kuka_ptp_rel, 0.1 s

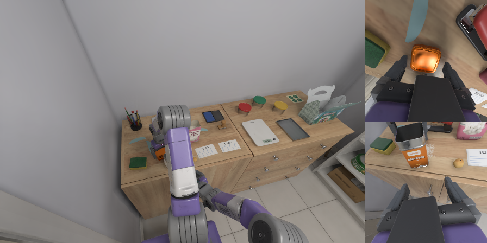R joints -55 79 16 98 -50 -22 -2, 103 418 39, -29 76 -58, 93 36 0, 94. L joints 80 27 -19 103 19 33 1, -5 615 29, 0 0 -100, 94 35 0, 94. Torso joints 230. Camera -10 78 850, 17 67 -72, 97 -25 0

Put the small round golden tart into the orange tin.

R: PTP_REL {A1 -0.04, A2 -0.01, A3 -0.02, A4 0.02, A5 0.05, A6 -0.02, A7 -0.02}
L: PTP_REL {A1 -3.00, A2 -2.30, A3 -1.44, A4 0.09, A5 -2.02, A6 2.04, A7 3.19}
